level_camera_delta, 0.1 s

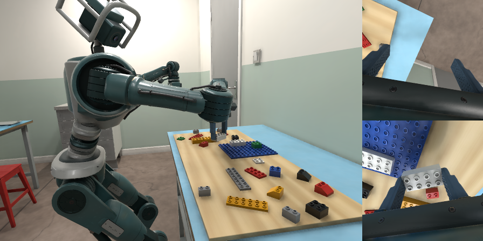R 150 247 837, 0 100 0, -75 0 -66, 63. L -45 143 1213, 0 100 0, -30 0 95, 110. Base. Camera 325, -1 21 98, 100 5 0

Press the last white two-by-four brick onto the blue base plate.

R551506468500533499490 L500500500 B500500500
